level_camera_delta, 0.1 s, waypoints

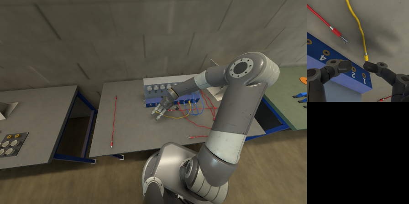R 90 801 467, -19 97 14, -67 -2 -74, 23, tips 0 -24 157, 30 125 157, 0 22 160, -30 122 160. Base. Head 24 56. Camera 1698, 0 83 55, 100 0 0

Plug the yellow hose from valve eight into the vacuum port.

R474521491501490505499t500500500i500500500m500500500r500504496 B500500500 E497500
